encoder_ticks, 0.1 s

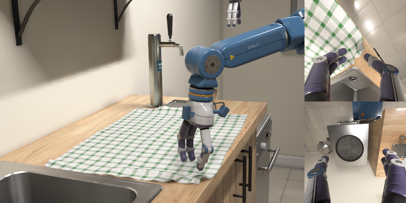R joints 164 1 83 -1 -80 -90, 533 -234 1226, 0 0 -100, 0 100 0, 126, tips 0 -75 146, 12 74 147, -12 74 147. L joints 146 74 41 -51 -71 -90, 388 797 963, 10 7 -99, -74 67 -3, 41, tips 0 29 146, 12 -28 147, -12 -29 147. Torso joints 729. Camera 76 1709 1340, 40 -88 -23, -91 -41 -4
3914,2062,2996,2034,1141,1021,126,0,-75,146,12,74,147,-12,74,147,3704,2886,2520,1463,1238,1027,41,0,29,146,12,-28,147,-12,-29,147,729

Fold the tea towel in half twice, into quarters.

3913,2062,2994,2034,1140,1021,126,0,-75,146,12,74,147,-12,74,147,3648,2881,2512,1521,1265,980,34,0,25,145,12,-24,146,-12,-26,146,729
